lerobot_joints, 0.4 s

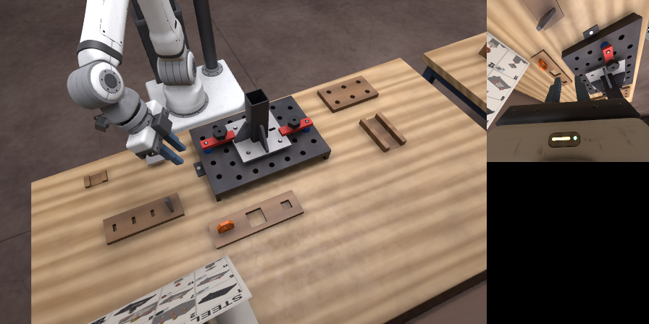R joints 24 4 107 27 71 -99, 487 -90 987, 18 39 -90, -91 42 1, 26. Torso joints 318. Base. Camera 909 -76 1522, -53 17 -83, 38 92 -5
{"j1.pos": 24.5, "j2.pos": 4.2, "j3.pos": 106.6, "j4.pos": 26.8, "j5.pos": 71.3, "j6.pos": -98.7, "grip.pos": 24, "t1.pos": 318.3, "forward.pos": 0.0, "left.pos": 0.0, "turn_left.pos": 0.0}

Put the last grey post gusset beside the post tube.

{"j1.pos": 27.0, "j2.pos": 1.7, "j3.pos": 114.9, "j4.pos": 26.4, "j5.pos": 51.9, "j6.pos": -70.2, "grip.pos": 24, "t1.pos": 318.3, "forward.pos": 0.0, "left.pos": 0.0, "turn_left.pos": 0.0}
